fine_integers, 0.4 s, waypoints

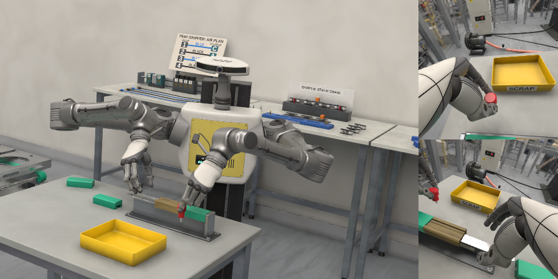R 592 -182 101, 15 36 -92, 91 -41 -1, 55, tips 13 15 134, 25 86 136, 7 87 135, -11 43 71. L 740 -39 104, -2 -42 -91, -100 5 0, 10, tips 15 -32 134, 16 -68 135, 7 -49 67, -11 -47 60. Camera 2312 162 693, -97 -9 -24, -11 99 8
59219,-18225,10094,-24148,-15647,-4840,5528,1278,1496,13353,2522,8636,13564,653,8654,13533,-1098,4323,7119,73965,-3903,10445,19254,-20332,4211,1028,1545,-3174,13425,1645,-6772,13513,713,-4872,6746,-1109,-4676,6014

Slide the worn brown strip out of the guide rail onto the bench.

62532,-10911,8892,-24162,-15658,-4907,4686,1378,1950,13411,2522,8136,13564,653,8154,13533,-1100,4319,7123,73977,-3831,10440,19247,-20329,4216,0,1445,-5374,12625,1964,-4784,12778,709,-4897,6760,-1107,-4654,6011
